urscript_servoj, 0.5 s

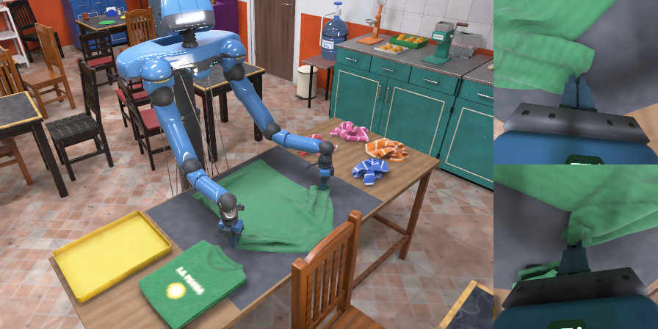R joints 6 34 66 2 -97 53, 644 -272 819, 6 3 -100, 86 51 7, 3. L joints 10 36 62 2 -96 33, 643 310 817, 5 -3 -100, -68 73 -6, 6. Torso joints 637. Base. Camera 1566 -929 1981, -65 52 -56, 65 76 -3
servoj([0.1127, 0.5980, 1.1488, 0.0336, -1.6876, 0.9270]) # right
rq_move(246) # right
servoj([0.1831, 0.6277, 1.0906, 0.0420, -1.6774, 0.5679]) # left
rq_move(238) # left
set_torso([0.637])
set_base([0.000, 0.000, 0.0000])

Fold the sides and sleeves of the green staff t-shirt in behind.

servoj([0.1074, 0.6269, 1.2792, 0.0179, -1.7885, 0.8709]) # right
rq_move(255) # right
servoj([0.1807, 0.6595, 1.1951, 0.0233, -1.7823, 0.5341]) # left
rq_move(253) # left
